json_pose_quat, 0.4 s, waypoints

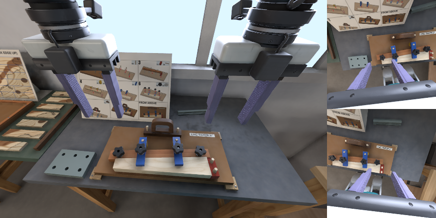R 362 -139 228, 0 0 -100, 0 -100 0, 70. L 373 160 227, 0 0 -100, 0 -100 0, 70. Base. Camera 153 3 440, 74 3 -67, 3 -100 0
{"right": {"position": [0.362, -0.139, 0.228], "rotation": [0.002, -1.000, 0.001, -0.002], "gripper": 0.070}, "left": {"position": [0.373, 0.160, 0.227], "rotation": [0.002, 1.000, 0.001, 0.000], "gripper": 0.070}, "base": [0.000, 0.000, 0.000]}

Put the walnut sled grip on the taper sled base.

{"done": true}
